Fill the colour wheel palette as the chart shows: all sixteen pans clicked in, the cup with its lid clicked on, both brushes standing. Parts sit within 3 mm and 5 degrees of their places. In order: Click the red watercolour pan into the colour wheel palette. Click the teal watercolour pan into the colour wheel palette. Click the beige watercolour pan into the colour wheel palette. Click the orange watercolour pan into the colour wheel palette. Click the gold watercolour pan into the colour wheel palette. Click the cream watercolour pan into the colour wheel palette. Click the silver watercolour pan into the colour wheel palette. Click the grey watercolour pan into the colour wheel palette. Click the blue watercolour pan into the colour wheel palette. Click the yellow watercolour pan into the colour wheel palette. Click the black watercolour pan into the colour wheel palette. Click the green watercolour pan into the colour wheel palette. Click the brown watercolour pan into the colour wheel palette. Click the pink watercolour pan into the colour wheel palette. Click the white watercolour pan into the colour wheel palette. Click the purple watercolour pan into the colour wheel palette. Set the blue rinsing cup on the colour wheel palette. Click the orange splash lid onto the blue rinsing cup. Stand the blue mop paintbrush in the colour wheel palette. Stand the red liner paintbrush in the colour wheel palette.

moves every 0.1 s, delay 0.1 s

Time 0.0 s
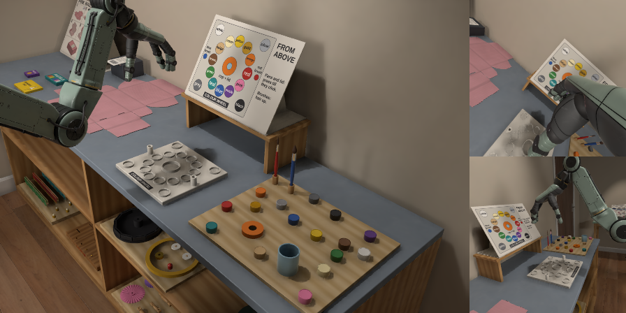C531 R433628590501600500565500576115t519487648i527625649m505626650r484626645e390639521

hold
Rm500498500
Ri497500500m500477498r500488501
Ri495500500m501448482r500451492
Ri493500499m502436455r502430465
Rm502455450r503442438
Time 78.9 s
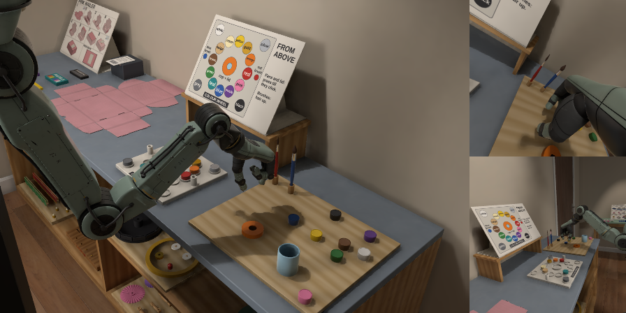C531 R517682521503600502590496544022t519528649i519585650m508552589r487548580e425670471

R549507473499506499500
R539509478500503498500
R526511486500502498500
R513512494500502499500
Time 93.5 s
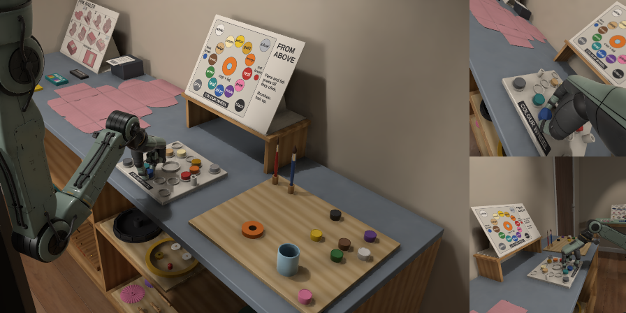C531 R434699559502600504534495594012t519535648i520579650m509554576r487552568e394676455

hold
hold
hold
hold
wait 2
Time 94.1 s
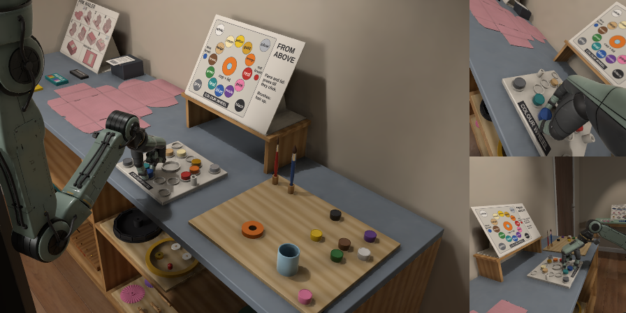C531 R434699559502600504534495594013t519534648i520579650m509554576r487552568e394676455

R500501500
R499502500t501507499i501493499
R499502500t500502500i500498500
Rt500499500i500500499
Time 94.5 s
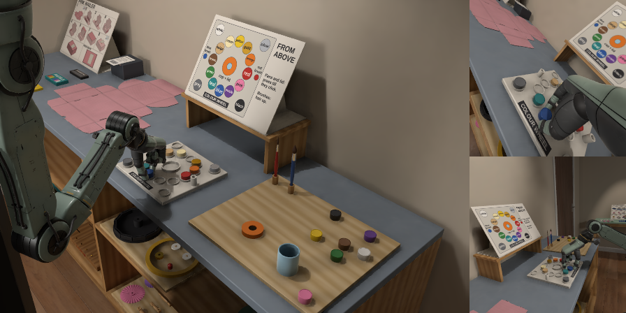C531 R434699559502600504534495594013t519534648i520580650m509554576r487552568e394676455

Ri500500499
Rt501499500i500501500
Rt501499500
Rt501497500i500502500
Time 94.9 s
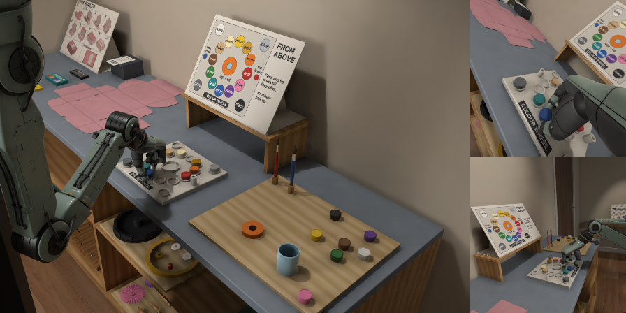C531 R434699559502600504534495594016t519533648i520582650m509554576r487552568e394676455

Ri500502500
hold
Rt500498500
Ri500499500
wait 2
R501499499
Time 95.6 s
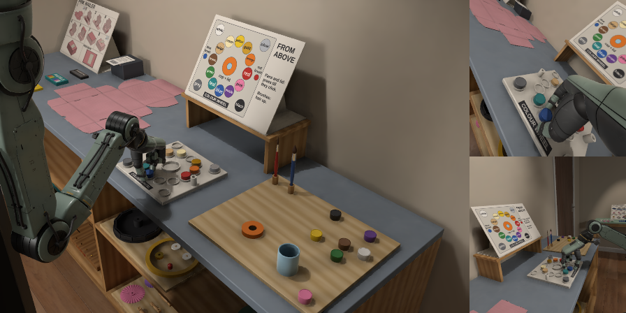C531 R434699559502600504534495594020t519530648i520583650m509554576r487552568e394676455

R501497499t501500500i500498500m499499514r500496512
Rt500504500i500495500
hold
Rt500504500i500499500m500500503
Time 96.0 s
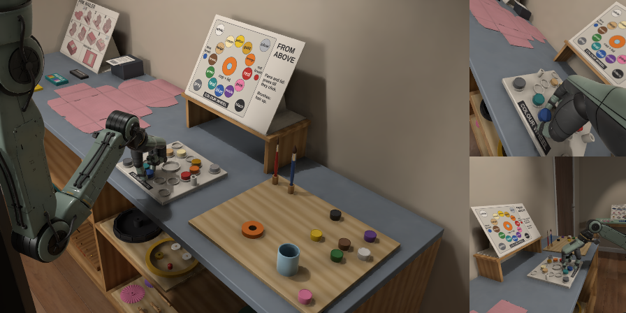C531 R434699559502600504534495594016t519531648i520581650m508552588r487548578e394676455

Rt500503500
Rt500505499i501491498m500500499r500500499
Rt501512497i502483496m500500496r500500497
Rt502518494i504477493r500500496
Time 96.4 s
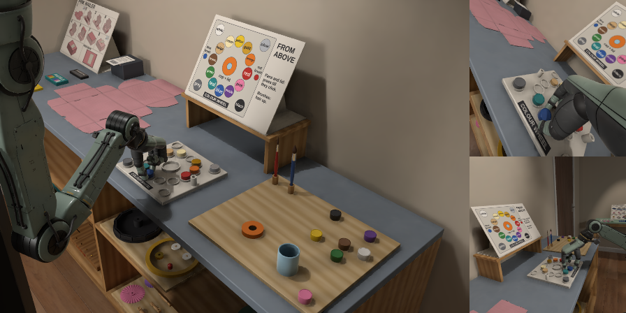C531 R434699559502600504534495594013t519534648i520579650m508552589r487548579e394676455

Rt502518495m500500496r500500496
Rt502519495m500500496r500500497
Rm500500496r500500497
Rm500500496r500501497
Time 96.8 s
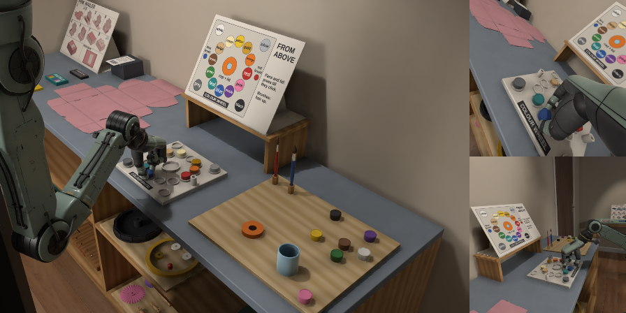C531 R434699559502600504534495594012t519534648i521578650m508553583r487548574e394676455

hold
R500501500t502517495i503480494m500500496r500501497
R500502500
R500503500m500500497r500501497
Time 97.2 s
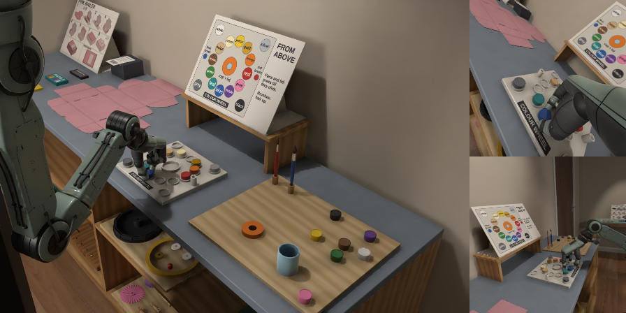C531 R434699559502600504534495594012t519534648i521578650m508553579r487550570e394676455

R499503500t502516496i502481495m500501498
R499504500r500501498
R499505500i503480494m500501499r500501499
Ri503481494
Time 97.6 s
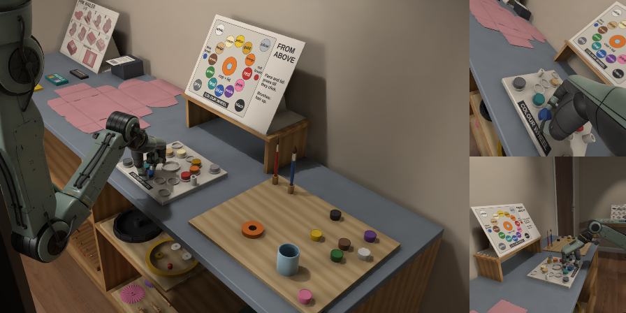C531 R434699559502600504534495594012t519535648i520578650m508554576r487551568e394676455

Rt503515496i503482494
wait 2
R499502500t502512497i502486496
R500500500t501504499i501495499
R500500500t500499500i500499500
R500499499i500501500
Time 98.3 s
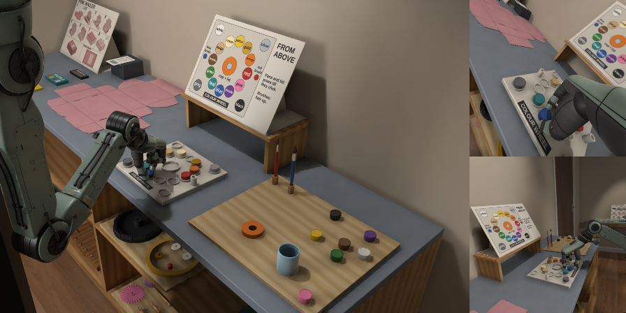C531 R434699559502600504534496594013t519534648i520579650m508554576r487551567e394676455

Rt500499500
R501497500t500499500
R500487500t500497500i500501499
R499478499500501500500t500498500
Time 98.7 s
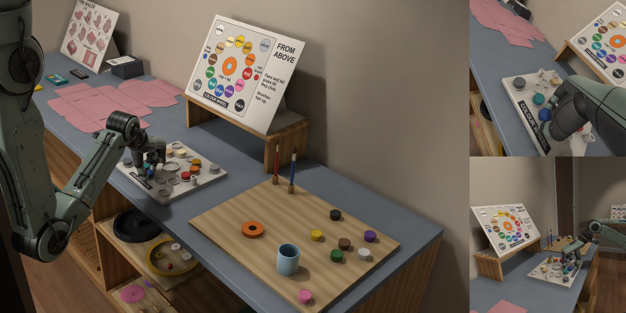C531 R434699559502600504534496594016t519533648i520581650m508554576r487551567e394676455

R506478496t500497500i499504500m500500501r500499501
R516481492499502500500m500499506r500498506
R530484485499503501500t501497500m500500507r500497508
R543487477500504501500t501498501m500500507r500498508
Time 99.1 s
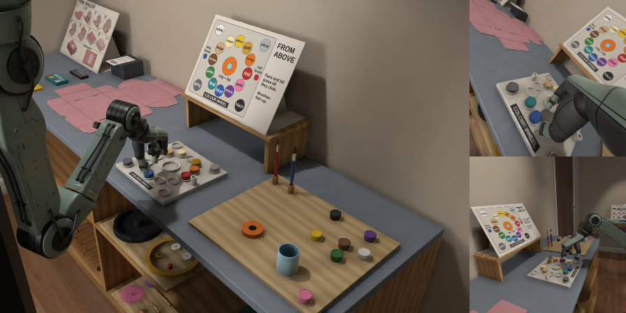C531 R437689557502600504536495593020t518530648i520584650m508553578r487550569e396676459

R550489471500508500500r500500506
R553491469500513499500m500500503
R555494468499516499500m500500503r500500502
R557496467499518500500
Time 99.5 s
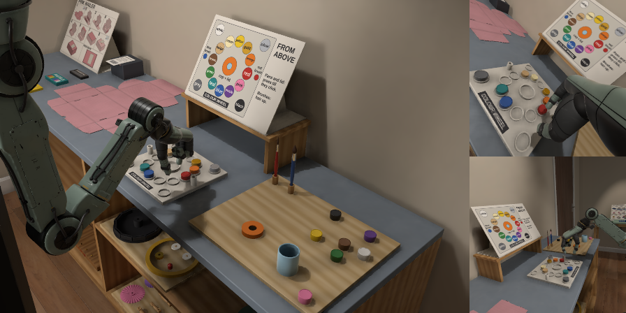C531 R459684545502600504547495588023t519528649i520585650m508553585r487549578e400675462

R556496468499518500500m500500503r500500501
R554497469499516499500
R554498470499515499500
R555499470499513499500m499499502
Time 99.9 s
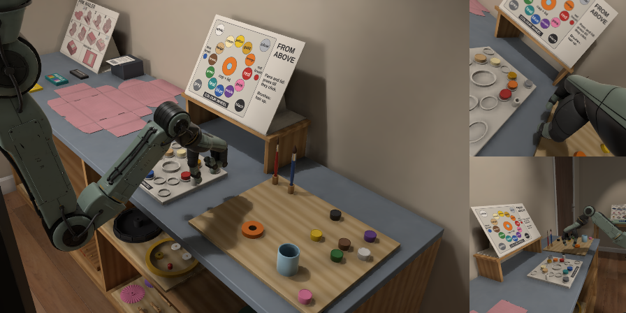C531 R484683532502600504568496574023t519528649i520585650m508553588r487549580e408674465

R555500469499513499500
R554501468499514499500m500500501
R555501467499515499500
R555500467499517499500
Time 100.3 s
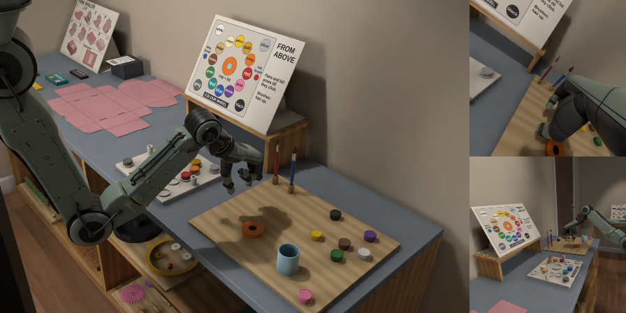C531 R508682518502600503581497558022t519528649i520585650m508552590r487549580e419672467

R554499468499520499500
R554499470499520498500
R553500471499514498500
R550502471500508499500
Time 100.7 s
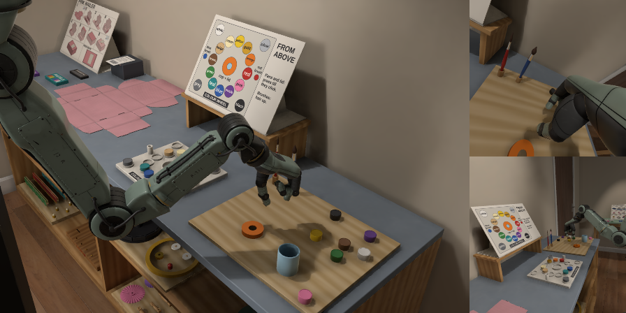C531 R533682504503600501594497534022t519528649i520585650m508552590r487549580e433668467

R544505475500504499500
R536509480499503498500
R523512489
R511512496500502499500
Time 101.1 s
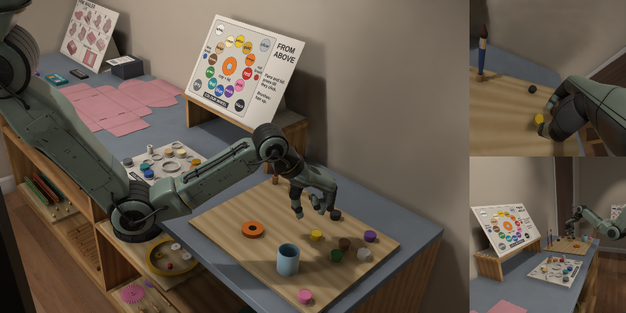C531 R552684493503600501597497526022t519528649i520585650m508552590r487549580e446662466

R504508500
hold
hold
hold
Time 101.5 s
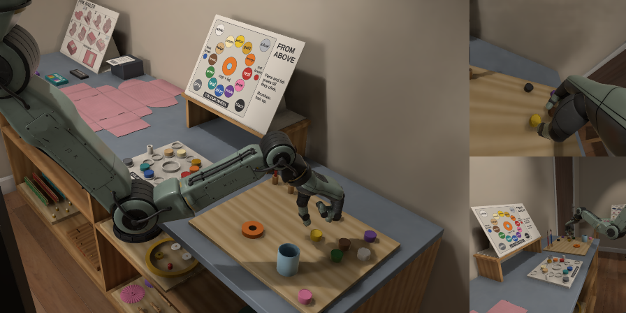C531 R556688492503600501597496524022t519528649i520585650m508552590r487549580e447661465

hold
R500513502
R501525503499499499500
R500528502
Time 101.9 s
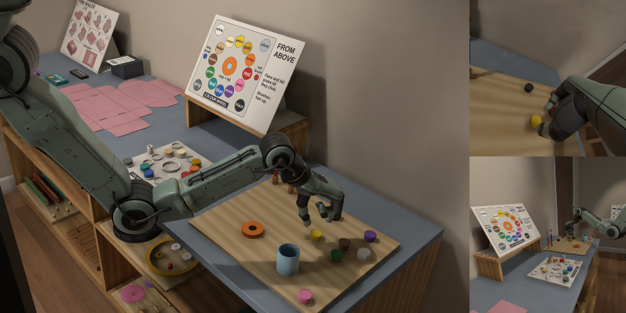C531 R556690493504600501597496524022t519528649i520585650m508552590r487549580e446662465

R500523501t500502500i500498500
R500514500t500506500i501495500
R500506500i501495500
Rt500505500i501495500
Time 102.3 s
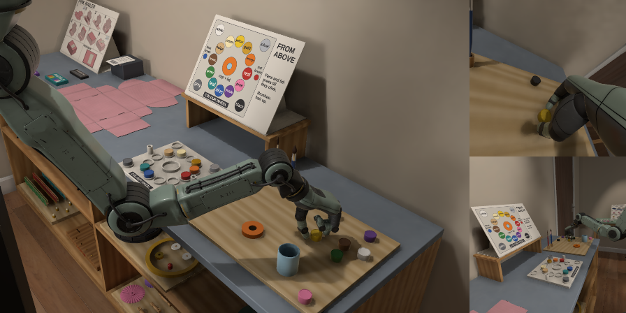C531 R556700493504600500597496525019t519530649i520584650m508552590r487549580e443663465

Rt500504500i500495500
Rt500503499i500496499
R500498500t501511497i501489497m500500497r500500497
R501487499t502518495i503483495m500499496r500500496
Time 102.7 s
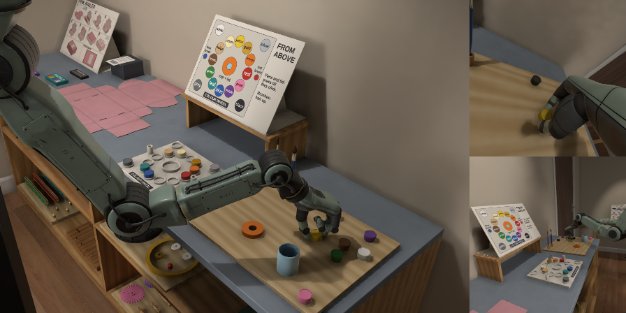C531 R556700493505600500597496525014t519533649i520580650m508553590r487549580e443663465

R501475499t502520494i503482494
R500470500i503482494m500500496r500500497
R499471500t502520494i503480494m500500496r500500497
R500481500m500500496r500500497
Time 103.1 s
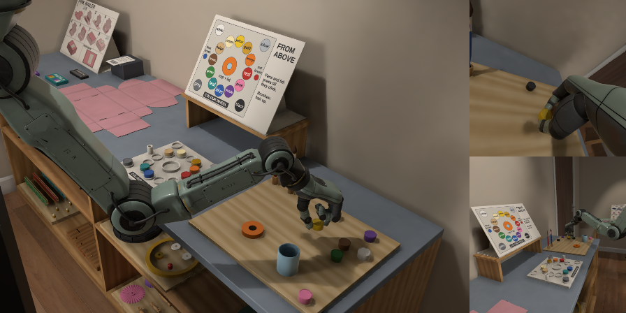C531 R556690493505600500597495525011t520535648i521579650m508552584r487549575e445662466

Rm500500496r500501497
Rm500500496r500501497
hold
R499499502m500501497r500501497
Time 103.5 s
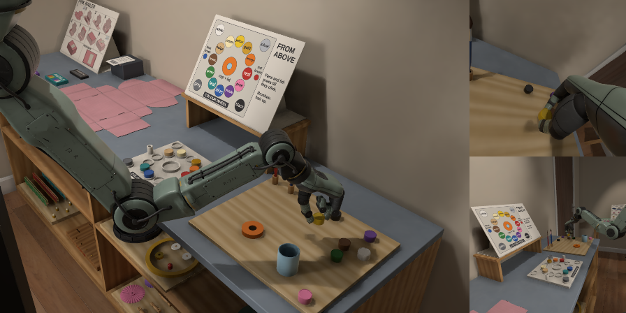C531 R556687493505600500597495525011t520535648i521579650m508552579r487550571e447661466

R493494508500499500500
R486489516500498500500
R476489528500498500500m500501499r500501498
R467491539500497501500
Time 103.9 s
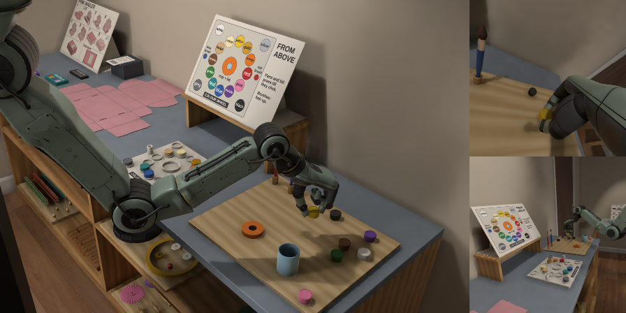C531 R551683498505600500596495527012t520535648i521579650m508553577r487551568e445662467

R460494545500491501500
R456498547500485500500
R455500547500483500500
R455500547500482501500
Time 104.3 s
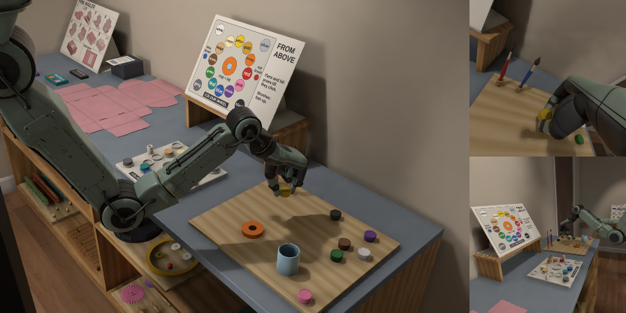C531 R533681518505600501591495542012t520535648i521579650m508554576r487551567e436666472

R455500547501483501500
R455500546501485501500
R456502547501487501500
R455504549500487501500
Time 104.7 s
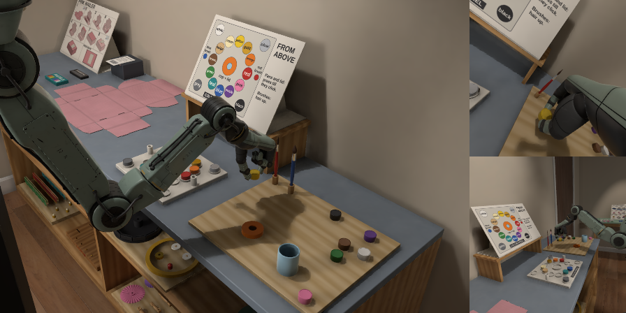C531 R512681538505600502578495562012t520535648i521579650m508554576r487551567e427669475

R454503550500486501500
R453503550501484501500
R453504549501481501500
R455505548501481501500
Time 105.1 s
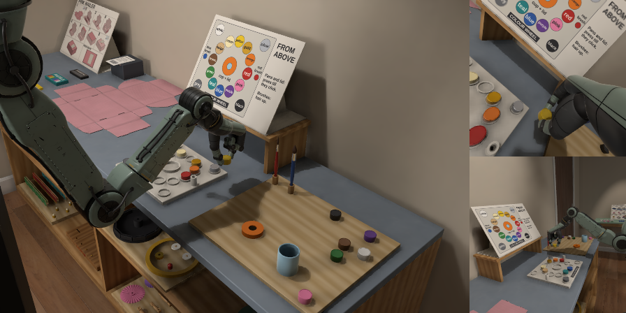C531 R491683559504600502562496578012t520535648i521579650m508554576r487551567e421669480

R457506547501485501500
R459506545501490501500
R464507539501495501500
R472509531501497501500
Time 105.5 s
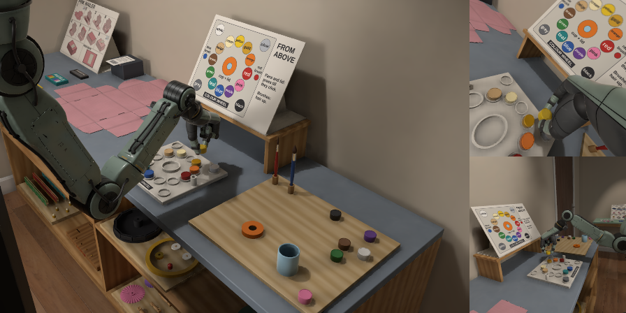C531 R472686579503600503546496589012t520535648i521579650m508554576r487551567e417669486

R483512519
R491512509501498500500
R497508503
hold
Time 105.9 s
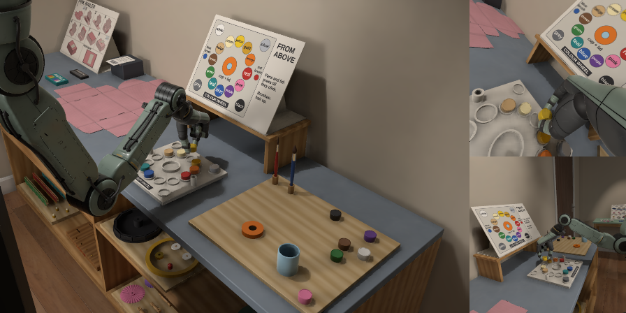C531 R465691586502600503543496590012t520535648i521579650m508554576r487551567e415669488

R500500500
hold
hold
R499506501
R498513501
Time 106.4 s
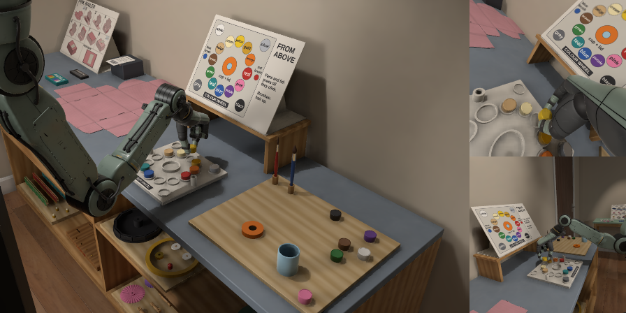C531 R465691586502600504543496590012t520535648i521579650m508554576r487551567e414669488

R499514501
R500512501
R500510501
R500508500
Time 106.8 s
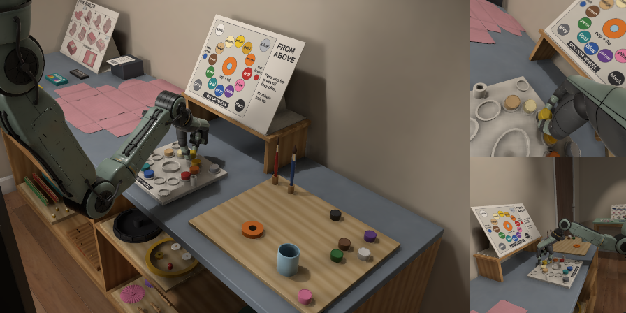C531 R464697587502600504543496590012t520535648i521579650m508554576r487551567e413669486

R500507499
R500507499
R501507500
R501507500
